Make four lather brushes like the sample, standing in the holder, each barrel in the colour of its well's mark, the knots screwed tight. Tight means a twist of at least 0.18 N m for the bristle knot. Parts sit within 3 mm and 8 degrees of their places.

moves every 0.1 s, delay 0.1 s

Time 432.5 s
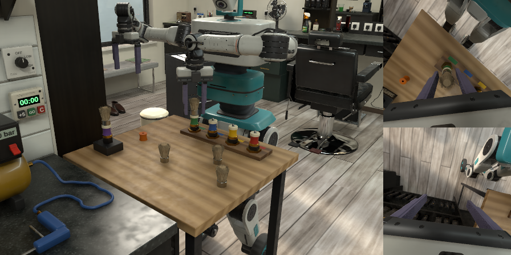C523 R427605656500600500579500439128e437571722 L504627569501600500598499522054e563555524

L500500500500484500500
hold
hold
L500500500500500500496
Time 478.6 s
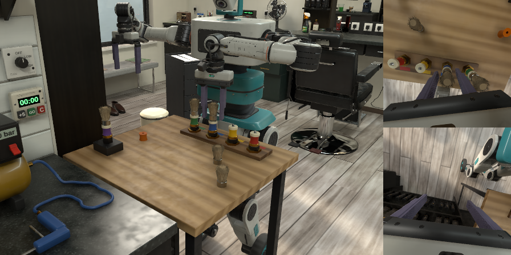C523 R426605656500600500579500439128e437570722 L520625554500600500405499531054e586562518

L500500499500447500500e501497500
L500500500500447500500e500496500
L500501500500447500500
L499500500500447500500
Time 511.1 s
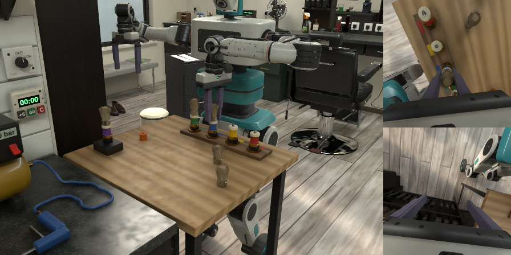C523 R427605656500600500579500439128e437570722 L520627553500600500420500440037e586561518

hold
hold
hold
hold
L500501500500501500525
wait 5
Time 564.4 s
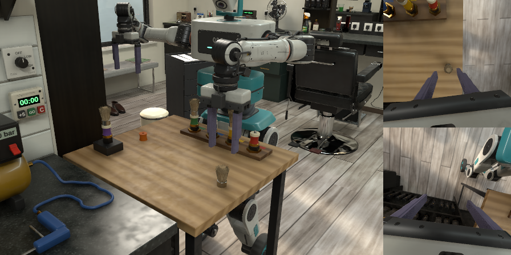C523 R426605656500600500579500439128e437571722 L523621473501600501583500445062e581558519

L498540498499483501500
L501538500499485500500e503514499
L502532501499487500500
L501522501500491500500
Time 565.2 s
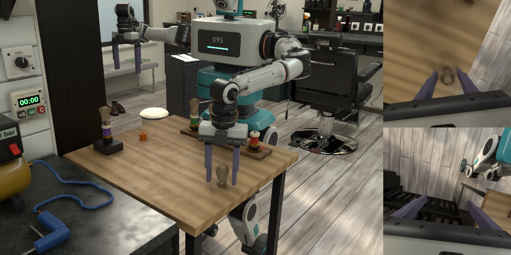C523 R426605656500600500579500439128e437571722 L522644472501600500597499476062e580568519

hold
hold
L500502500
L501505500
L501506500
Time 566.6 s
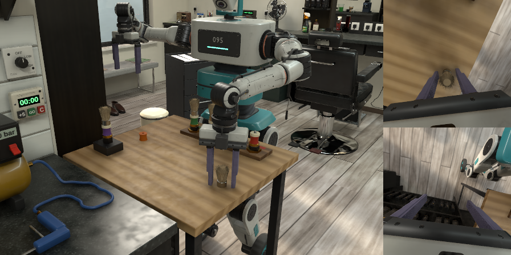C523 R426605656500600500579500439128e437571722 L523647472501600500597499476055e580570519

L500500500500500500493
hold
L500500500500500500493
hold
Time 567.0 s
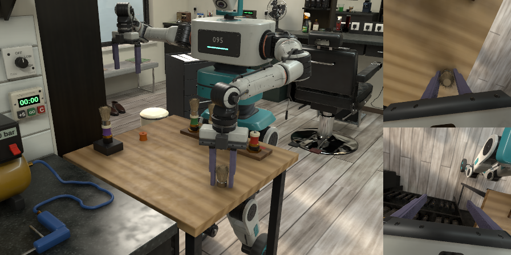C523 R426605656500600500579500439128e437571722 L523647472501600500597499476041e580570519

L500500500500500500493
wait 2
L500495500500498500500
L500488500500496500500
L500477499500493500500
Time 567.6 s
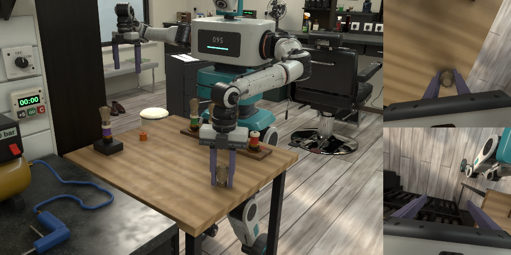C523 R426605656500600500579500439128e437571722 L523646472501600500597499477037e581569519

L499468499500490500500
L500461500500488500500
L502459501500486500500e502478501
L505464508501484500500
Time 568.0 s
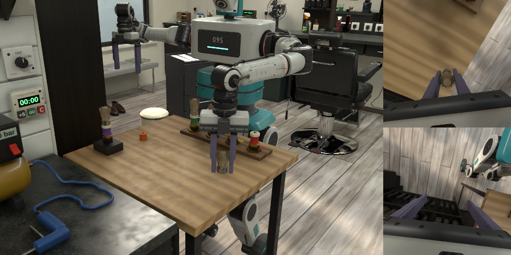C523 R426605656500600500579500439128e437571722 L523633472501600499600499491037e581564519

L509472516501483500500
L513484521500483500500
L515494525500483500500
L516499527501483500500
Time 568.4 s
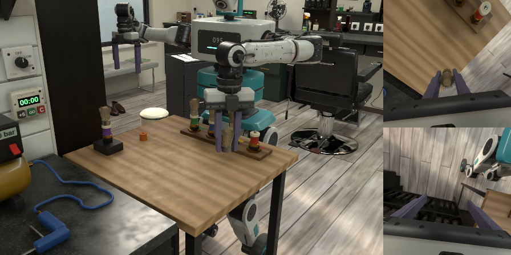C523 R426605656500600500579500439128e437571722 L527621478501600499599500517037e589557519

L516500527501482500500
L516500527501482500500
L517500528501483500500e526497505
L517501528501483500500
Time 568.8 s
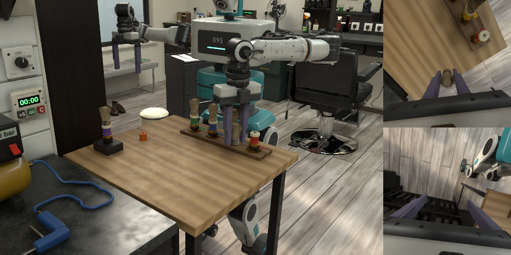C523 R426605656500600500579500439128e437571722 L534620490500600499591500542037e602557520

L516502529501482500500
L517502530501482500500
L518501530501482500500
L518501529501483500500
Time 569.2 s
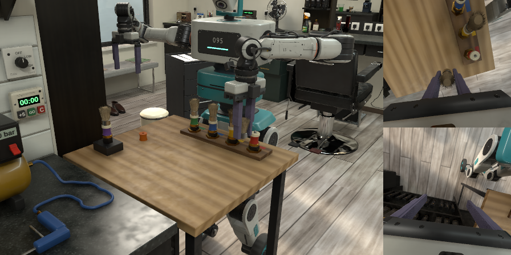C523 R426605656500600500579500439128e437571722 L541621503500600499576500565037e613557523

L517501529501483500500
L516501529501482500500
L516501529501483499500
L514502526501485499500e515499507
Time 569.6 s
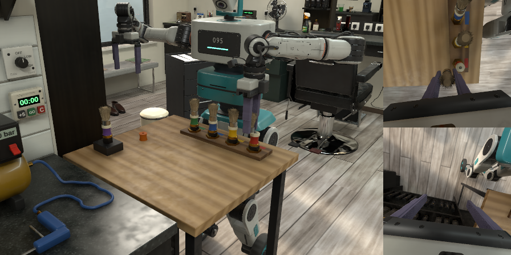C523 R426605656500600500579500439128e437571722 L549621516500600499556501583037e623559526

L511504520501487500500
L507508512501492500500
L504510504
L501506501500499500500
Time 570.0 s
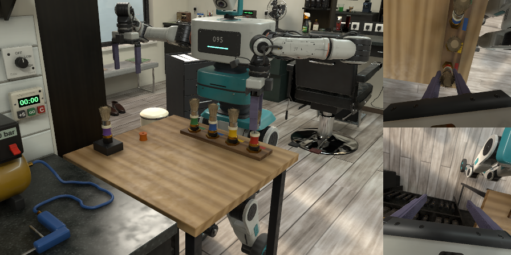C523 R427605656500600500579500439128e437570722 L554623524500600500539500592037e628559529

L500502500
hold
hold
L502500498
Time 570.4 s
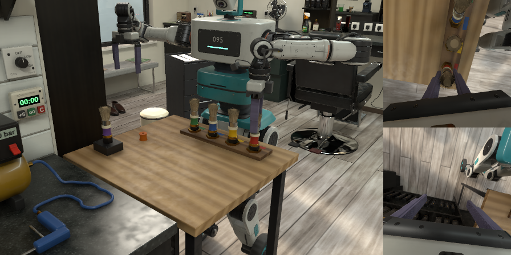C523 R427605656500600500579500439128e437570722 L554625525500600500538500592037e629560529

L503499498
hold
L500500499
hold
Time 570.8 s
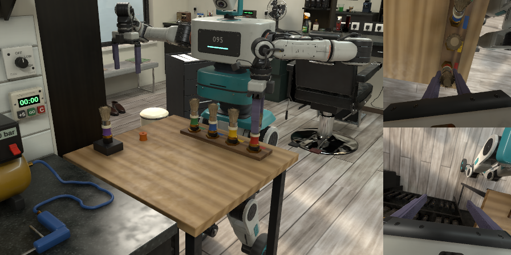C523 R427605656500600500579500439128e437570722 L555625524500600500538500592037e629560529

L500500500
hold
hold
L499500501
hold
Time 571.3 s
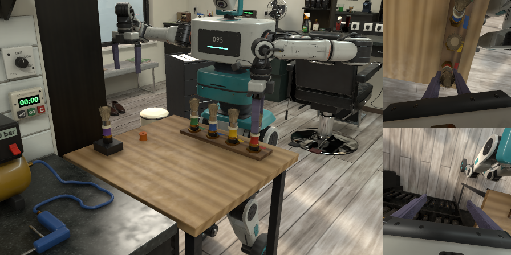C523 R427605656500600500579500439128e437570722 L555625524500600500538500592037e629560529

hold
hold
L499501499
L499502499
L499502499
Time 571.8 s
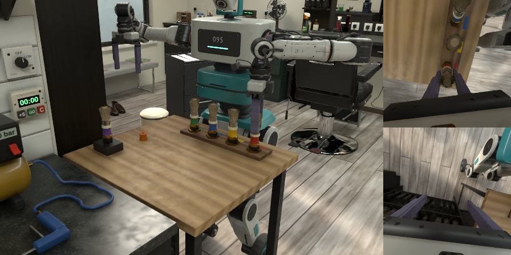C523 R427605656500600500579500439128e437570722 L554625524500600500538500592037e629560529

L499502500
hold
L500502499
hold
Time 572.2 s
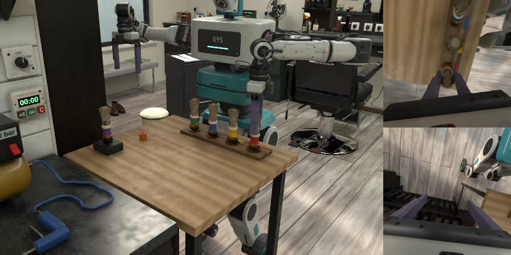C523 R427605656500600500579500439128e437570722 L554626524500600501538499592037e629560529

hold
L500502499500512500500
L500502499500526500500
L500502499500539500500
L500502499499548500500
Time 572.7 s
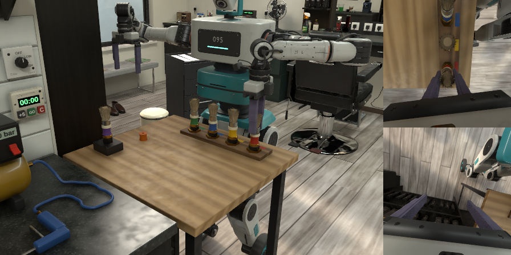C523 R427605656500600500579500439128e437570722 L554626524500600501561499579037e629560529

L500501500499552500500e499499500
L500501500500553500500e499498500
L500501500500553500500
L500501500500552500500
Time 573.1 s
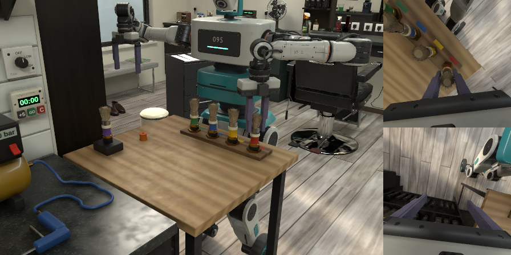C523 R427605656500600500579500439128e437570722 L554626524501600500599499513037e629560529

L500501500500552500500
L500501500500552500500
L500501500500552500500e499498500
L500501500500552500500
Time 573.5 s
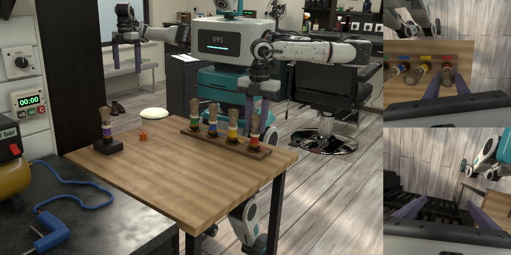C523 R426605656500600500579500439128e437570722 L554626524500600500578500438037e629562529

L500501500500552500500
L500501500500552500500
L501501499500552500500
L501501499499552500500
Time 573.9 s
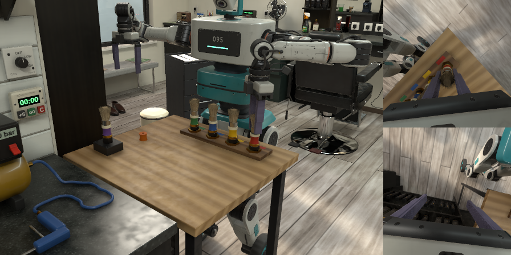C523 R427605656500600500579500439128e437570722 L554626524500600500511500401037e629562529

L501501499499552500500e500498501
L501501499499552499500e499497500
L500501499499552500500e499500500
L499501499499553500500
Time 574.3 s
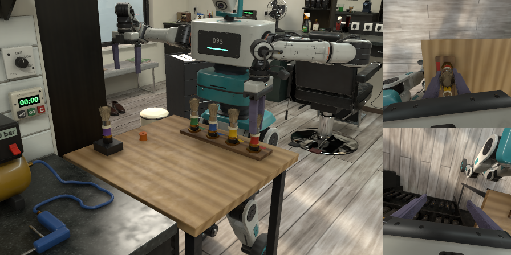C523 R426605656500600500579500439128e437571722 L554626524500600500436500423037e629561529

L499501499500553501500
L500501499500552501500
L500501499500552501500
L499501500499552500500e500498500
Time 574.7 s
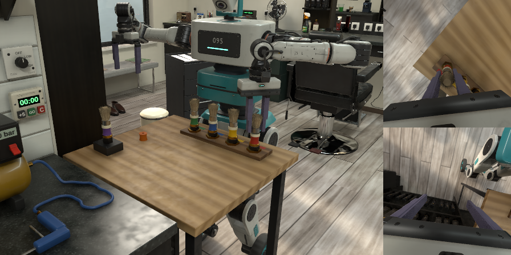C523 R426605656500600500579500439128e437571722 L554626524500600501400500492037e629562529

L499501499499552500500e500497500
L500501499500552500500e501500500
L500501500501552500500e501501500
L501501500500551500500e502501501
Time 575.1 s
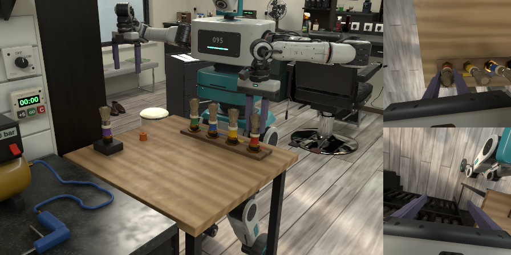C523 R426605656500600500579500439128e437571722 L553626524500600500424500565037e628562529

L501501500500542500500e501501501
L501501500500531500500
L500501500500517500500
L500501500500506499500
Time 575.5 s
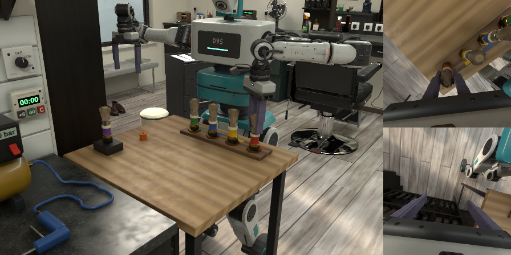C523 R426605656500600500579500439128e437572722 L554626524499600500471500596037e629562529

hold
hold
L500501499500500500517
hold
hold
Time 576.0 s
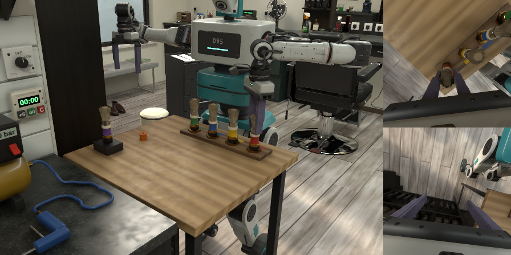C523 R426605656500600500579500439128e437572722 L554626524500600500474500597037e629562529

L500501500500499500500
L500500500500498500500
L501498500500492500500
L501497500500483500500
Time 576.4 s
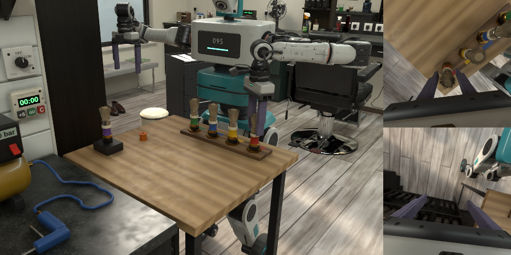C523 R427605656500600500579500439128e437572722 L554626524500600500473500596054e629562529

L500498500500467500500
L499500500500454500500
L500500500500448500500
L500500500500447500500e500497500
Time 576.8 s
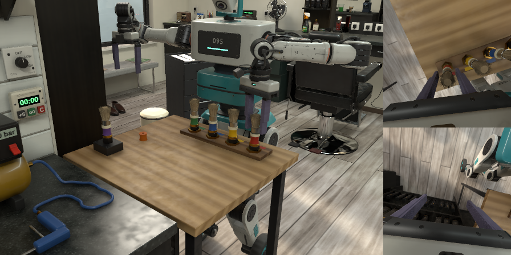C523 R426605656500600500579500439128e437572722 L554626524500600500432500574054e629563529

L500500500500447500500e500496500
L500500499500447500500e500497500
L500501499500447500500
L500500500500447500500
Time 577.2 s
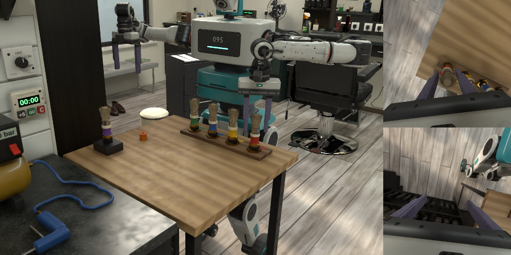C523 R427605656500600500579500439128e437570722 L553625524499600500400499502054e629562529

L500500501500447500500
L500500500500447500500
L500500500500447500500e500497501
L501500501500447500500e500496501
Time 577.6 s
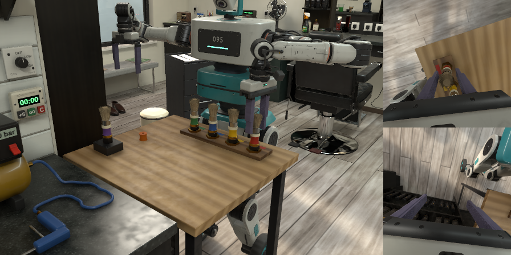C523 R427605656500600500579500439128e437570722 L553626523499600500430499429054e629562529

L500499501500447500500
L500500500500447500500
L500501500500447500500
L500500500501447500500
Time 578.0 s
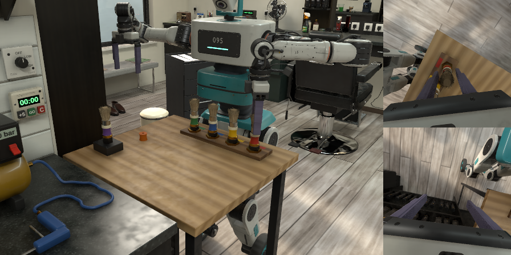C523 R427605656500600500579500439128e437571722 L554626523500600499503499400054e629561529

L500500500501446500500e500497500
L500500500500446500500e500496500
L500500500500447500500e499498500
L499500500500447500500e499500500
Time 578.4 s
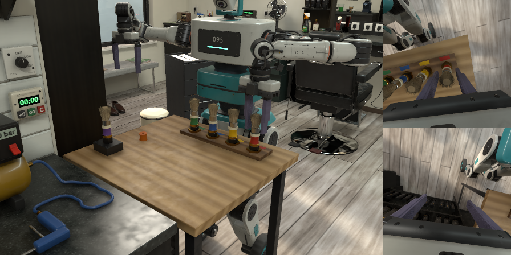C523 R427605656500600500579500439128e437570722 L554625523500600500575500434054e629561529

L499500500500447500500e499499500
L500500500500447500500e500499500
L500500500500447500500e500499500
L501500500500447500500e500500500
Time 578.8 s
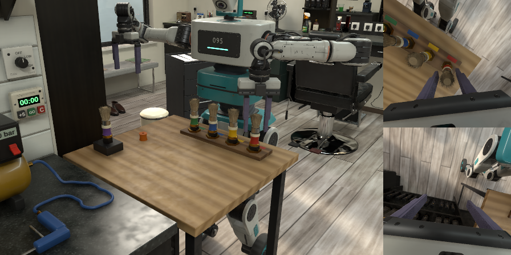C523 R426605656500600500579500439128e437571722 L554626524501600500600499509054e629560529

L500500499500447500500e501500500
L500500499500449500500e501499500
L500500500500459500500e502499501
L500500501500470500500
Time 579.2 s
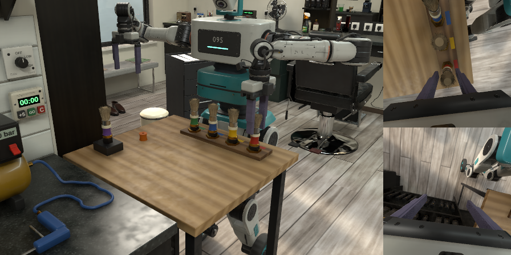C523 R427605656500600500579500439128e437570722 L554626524501600500563499578054e629560529

L500500501500484500500
hold
hold
L500500500500500500496
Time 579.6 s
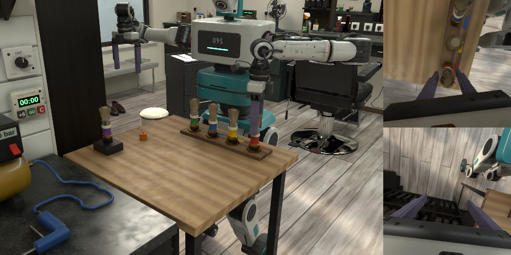C523 R426605656500600500579500439128e437571722 L554626524501600500538499592054e629560529

hold
hold
hold
L500500500500500500496
hold
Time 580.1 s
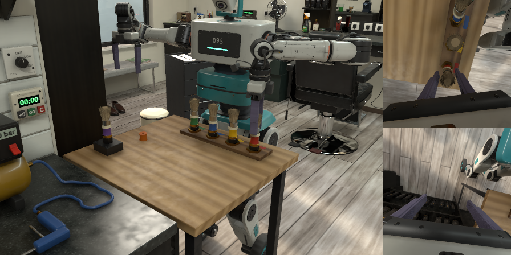C523 R427605656500600500579500439128e437571722 L554626524501600500538499592046e629560529

L500500500500500500496
hold
L500500500500500500496
hold
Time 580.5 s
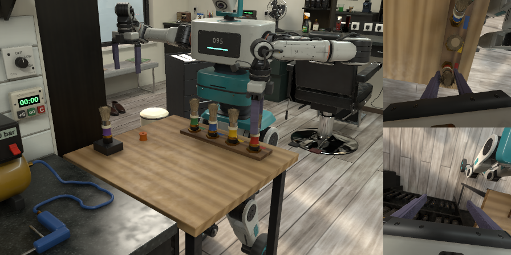C523 R427605656500600500579500439128e437571722 L554626524501600500538499592038e629560529

L500500500500500500496
hold
L500500500500500500496
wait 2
L500500500500513500500
L500500500500526500500
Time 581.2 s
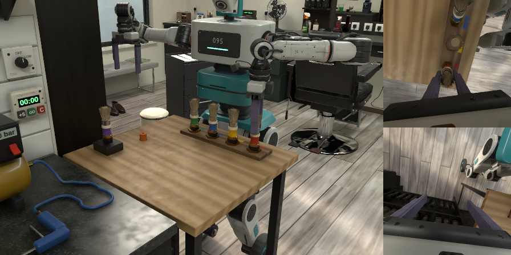C523 R426605656500600500579500439128e437571722 L554626524501600500538499592037e629560529

L500500500500538500500
L500499500500547500500
L500499500500552500500e500499500
L500499500500552500500e500498500
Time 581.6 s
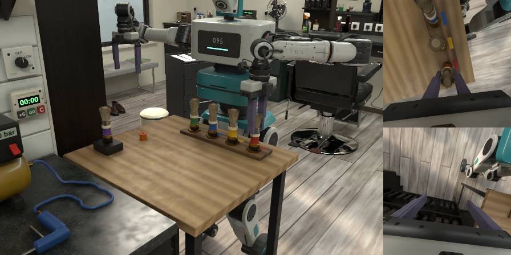C523 R426605656500600500579500439128e437571722 L554626524500600500581500559037e629561529

L500500500500552500500e500499500
L500500500500552499500e499500499
L501500500500552499500e499500499
L501500500500552500500
